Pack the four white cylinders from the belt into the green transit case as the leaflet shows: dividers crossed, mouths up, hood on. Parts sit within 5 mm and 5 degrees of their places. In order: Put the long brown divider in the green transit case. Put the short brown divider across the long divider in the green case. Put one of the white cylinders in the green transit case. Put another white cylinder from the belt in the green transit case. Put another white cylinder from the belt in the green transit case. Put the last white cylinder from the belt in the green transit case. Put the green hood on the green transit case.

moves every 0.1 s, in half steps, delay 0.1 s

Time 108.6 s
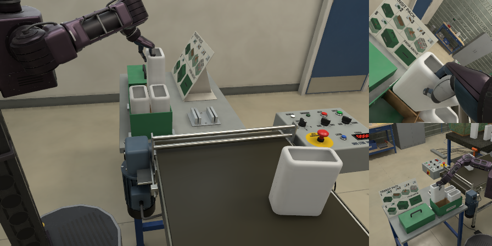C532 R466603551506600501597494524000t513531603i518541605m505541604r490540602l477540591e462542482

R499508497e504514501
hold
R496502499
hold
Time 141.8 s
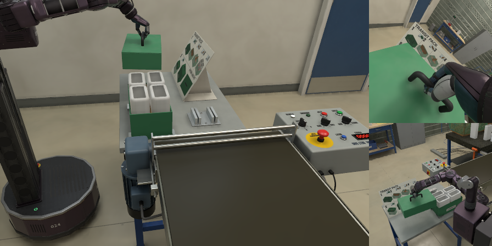C532 R454595615503600501599497516000t514534602i517542605m504538602r490538602l478545591e417540543

R516470396e505478399
R518488390498496499500e502492394
R516496390498496499500e498500394
R514494391498496499500e491502396
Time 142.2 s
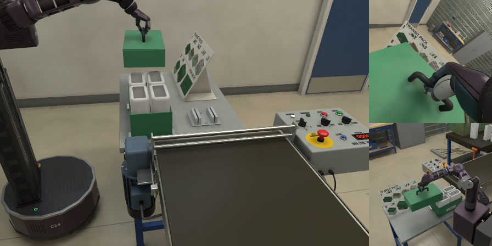C532 R458586595503600501598496518000t513534603i518542605m504538602r490538602l478546591e418533524

R514494391498496499500
R512496390498496499500
R514498391500496500500
R516500392500496500500
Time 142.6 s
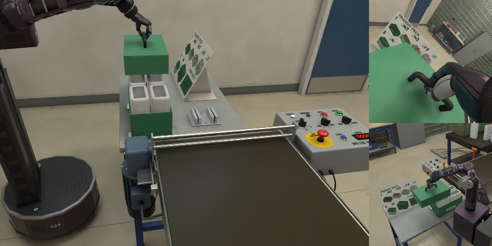C532 R461585573504600501598496521000t513534603i518542605m504538602r490538602l478546591e415535503

R513500393498496499500
R511498394499496497500
R510494396499496497500
R510494402
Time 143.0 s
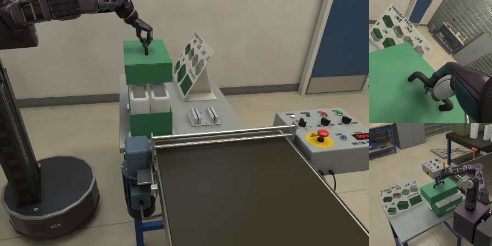C532 R464586551505600501597495524000t513534603i518542605m504538602r490538602l478546591e408540485

R507506427500498500500
R504516453t500526486r501496498l500499500
R500514479
R499504496498500499500
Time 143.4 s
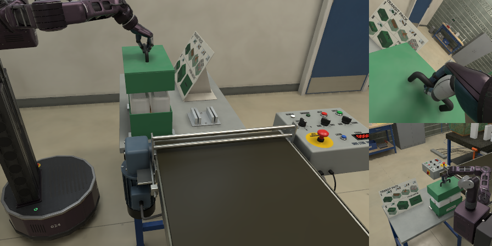C532 R466588536505600502596495526000t513534603i518542605m504538602r490538602l478546591e401545474

hold
Rl501497499
hold
hold
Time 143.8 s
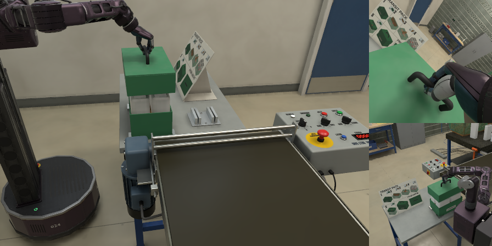C532 R467589535505600501596495526000t513534603i518542605m504538602r490538602l477546592e401546474

hold
hold
hold
R500516500498502499500
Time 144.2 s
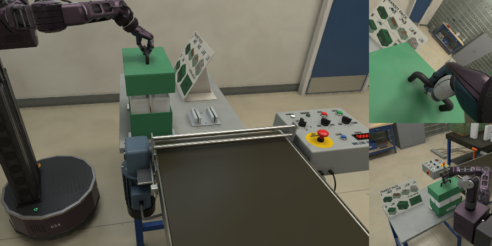C532 R467589535505600501596495526000t513534603i518542605m504538602r490538602l477546591e401546474

R503534497498506499500e503502503
R501548496
R500548500
R497550501
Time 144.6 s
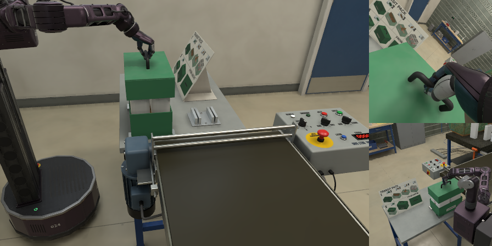C532 R467593534505600500597495524000t513534603i518542605m504538602r490538602l477546591e402546474

R497548501
R497544501
R497538503
R497522503
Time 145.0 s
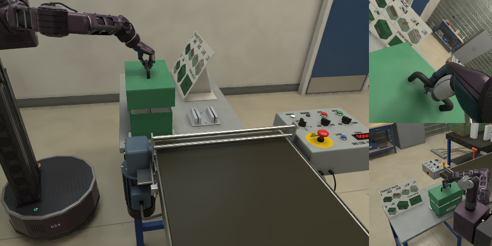C532 R468605534505600500597495523000t513534603i518542605m504538602r490538602l477546591e403550475

Rt501525487l502498499
hold
hold
R496498501
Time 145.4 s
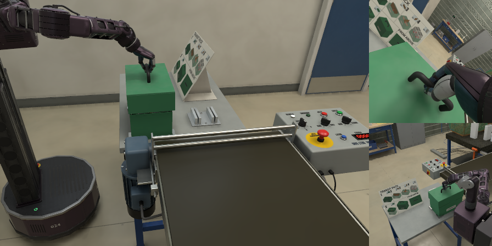C532 R468608534505600500597495523000t513534603i518542605m504538602r490538602l478546591e404551476

R496502501500502500500
R494506500l500499499
R496508501
R496508501
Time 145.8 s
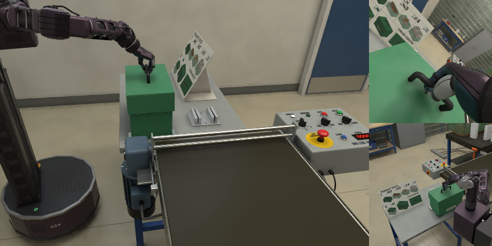C532 R467609534505600501597495523000t513534603i518541605m504538602r490538602l478546591e404551476

R497506501
R497506501
R497508501
R497510503
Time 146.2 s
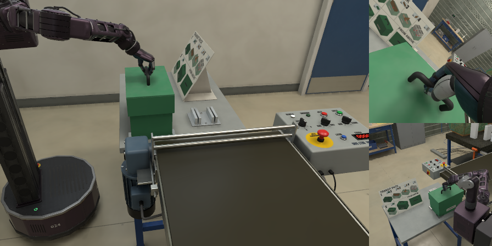C532 R467611534505600501597495522000t513534603i518541605m504538602r490538602l477546591e404552476

R497508503
R497508501
R497508501
R496508501
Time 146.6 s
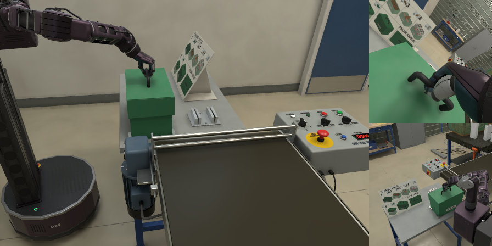C532 R467614534505600501597495522000t513534603i518541605m504538602r490538602l477547591e404553476

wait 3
R497498501
hold
R497500501t500513495i499490496m500498499r500498499l501499500
Rt500501500i500499500m500500501r500500501l500501500
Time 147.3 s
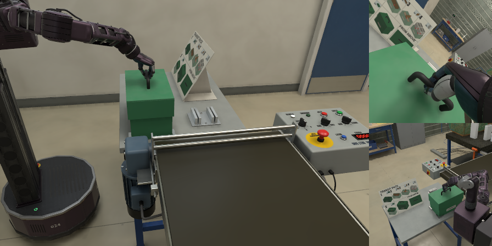C532 R467616534505600501597495522000t513534603i518541605m504537602r490538602l477547591e405554476

Rt500498500i500502500m500502500r500502500l500502500
Rt499496500i499504500m500505500r500503500
Rt499489500i500513500m500512501r500515499l499509501
Rt499474500i499525500m500527503r499531501l499521501
Rt500478501i499520500r500525501l499518501
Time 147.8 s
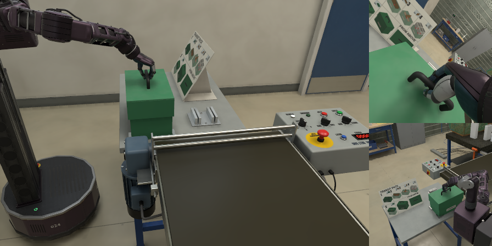C532 R467616534505600500597495522008t513527603i519550605m504545603r490546602l477552592e405554476

Rt500486501i499516500l499516500
Rm500510501r500507499l501508499
Rt500499500
hold
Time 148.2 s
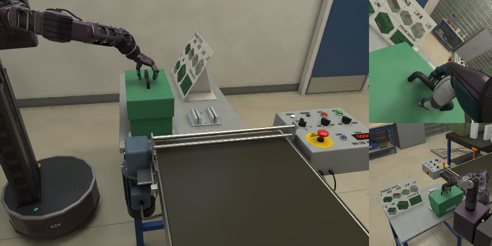C532 R467616534505600500597495522048t513508605i518570606m504568605r490569602l476572592e405554476

hold
R497482501r500501500
R497452501e495478496
R490426499t500489500i500511500m499511500r500511500l500507499
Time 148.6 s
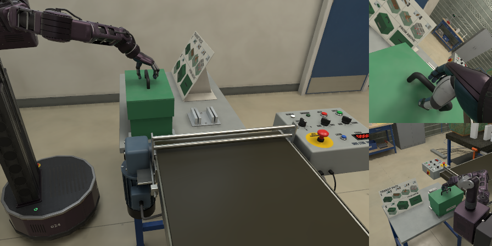C532 R467614534505600501597495522049t513508604i518570606m504570606r489571602l477573591e404554476

R477412493t500481499i500519499m499519500r500517500l500513495
R460410487
R444410484m500510499l500508496
R438420484r500504500l500503499
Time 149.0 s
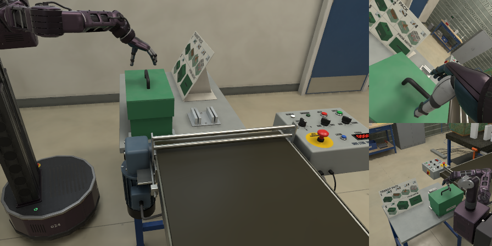C532 R462597532505600501597495522081t513491604i518588604m503588606r489587602l477584587e400549472

R443438488r500503500
R459460496l500501500
R481482500
hold
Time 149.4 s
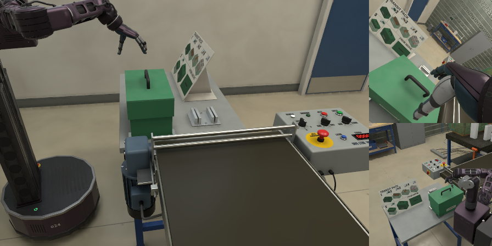C532 R453587530506600501597494522081t513489603i518588605m503589605r489590602l477587586e394548466

hold
hold
R497498501
hold
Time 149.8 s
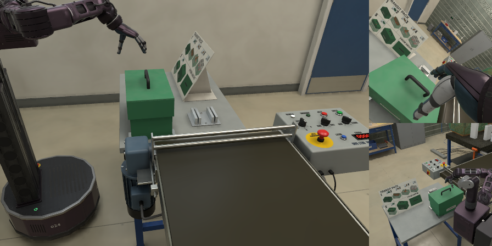C532 R453586530505600501597495522081t513489603i518588605m503589605r489590602l477587586e393548466

hold
hold
hold
hold
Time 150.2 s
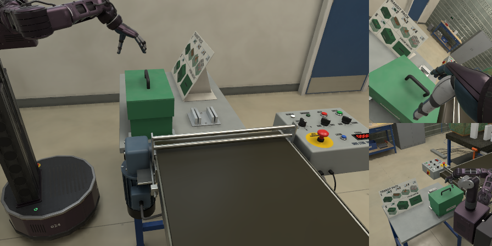C532 R452586530505600500597495522081t513489603i518588605m503589605r489590602l477587586e393548466

hold
hold
hold
hold
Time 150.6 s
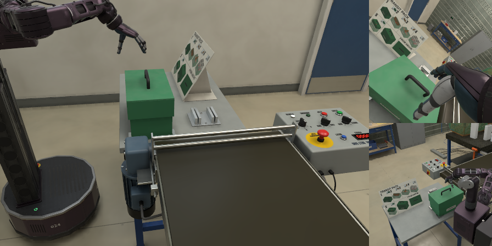C532 R452586530505600500597495522081t513489603i518588605m503589605r489590602l477587586e393548466

done
